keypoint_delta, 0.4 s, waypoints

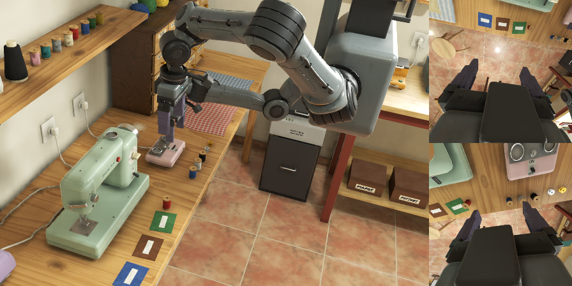R -58 958 1441, 0 100 0, 30 0 95, 94. L -54 658 1043, 0 100 0, 30 0 95, 94. Base. Camera 1940, 5 57 82, 100 -9 0

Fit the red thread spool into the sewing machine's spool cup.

R500501500 L500495500
